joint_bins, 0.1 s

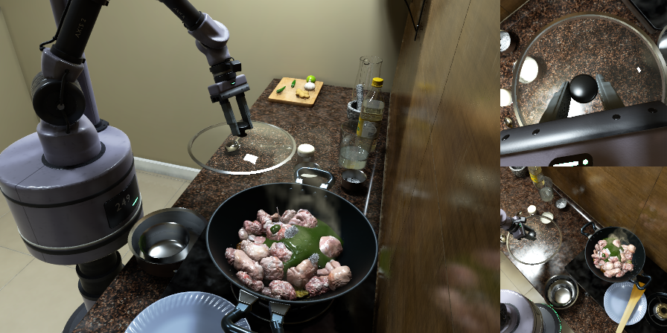R joints -46 24 114 -51 47 87, 418 250 240, 39 -18 -90, -41 -91 0, 43. Torso joints 203. Camera 754 -688 764, -26 79 -55, 95 32 1

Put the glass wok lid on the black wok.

133 120 125 132 136 112 77 128
